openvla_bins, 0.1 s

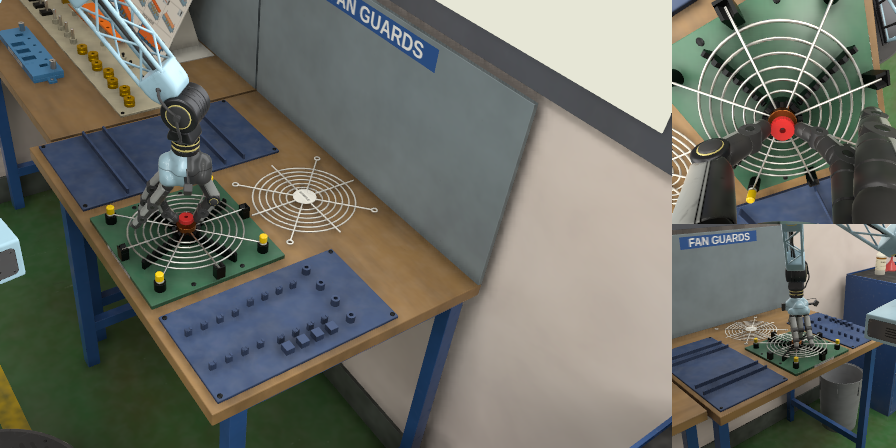R -340 -21 1710, -13 78 62, -98 0 -20, 29, tips 0 -29 175, 30 107 171, 0 23 178, -30 95 176. Camera 1164, 11 -77 -63

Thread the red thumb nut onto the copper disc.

128 128 128 128 124 125 51 128 128 128 128 128 128 128 128 128 128 128 128
